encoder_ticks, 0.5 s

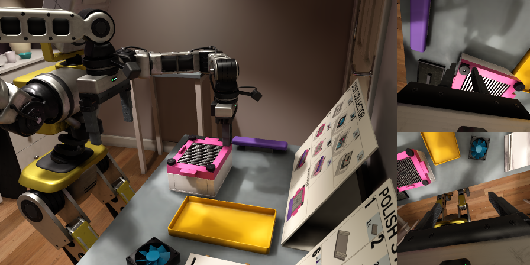R joints -12 135 45 127 -40 82 -124, 282 -192 1064, 0 0 -100, 0 -100 0, 110. L joints 85 36 -79 102 -92 98 73, 436 131 901, 0 0 -100, 13 -99 0, 36. Torso joints 333. Base. Camera 710 -734 1351, -35 83 -43, 93 36 -6
1907,3582,2559,3489,1588,2979,639,110,3016,2460,1144,3214,998,3168,2884,36,333,0,0,2048

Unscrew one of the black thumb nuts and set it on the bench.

1907,3582,2559,3489,1588,2979,639,110,3017,2460,1143,3215,998,3167,2487,36,333,0,0,2048
